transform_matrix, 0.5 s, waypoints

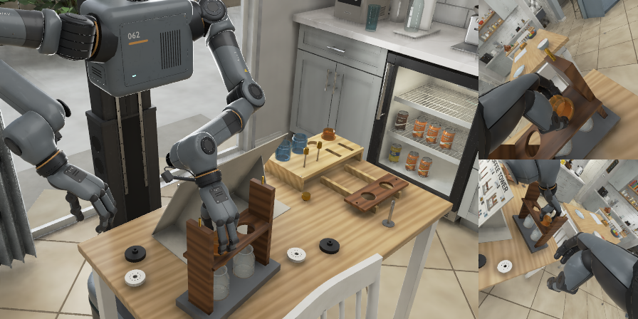R 440 -377 292, 0 0 -100, 78 62 0, 41, tips 17 18 124, 26 75 125, 6 76 125, -15 76 121. L 576 -140 190, 1 0 -100, -100 9 -1, 40, tips 17 -21 123, 26 -78 124, 6 -78 125, -13 -42 57. Base. Camera 1259 -703 937, -64 58 -51, 66 75 3
right matrix: -0.622 0.783 -0.001 0.440 0.783 0.622 -0.003 -0.377 -0.002 -0.003 -1.000 0.292; gripper: 0.041; thumb: 0.017 0.018 0.124; index: 0.026 0.075 0.125; middle: 0.006 0.076 0.125; ring: -0.015 0.076 0.121
left matrix: -0.088 -0.996 0.006 0.576 -0.996 0.088 0.001 -0.140 -0.001 -0.006 -1.000 0.190; gripper: 0.040; thumb: 0.017 -0.021 0.123; index: 0.026 -0.078 0.124; middle: 0.006 -0.078 0.125; ring: -0.013 -0.042 0.057
base: 0.000 0.000 0.000

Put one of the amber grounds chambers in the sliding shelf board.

right matrix: -0.623 0.783 -0.002 0.441 0.783 0.623 -0.003 -0.377 -0.001 -0.003 -1.000 0.292; gripper: 0.042
left matrix: -0.089 -0.996 0.003 0.576 -0.996 0.089 0.001 -0.140 -0.001 -0.003 -1.000 0.190; gripper: 0.047; thumb: 0.017 -0.018 0.123; index: 0.026 -0.082 0.125; middle: 0.006 -0.082 0.125
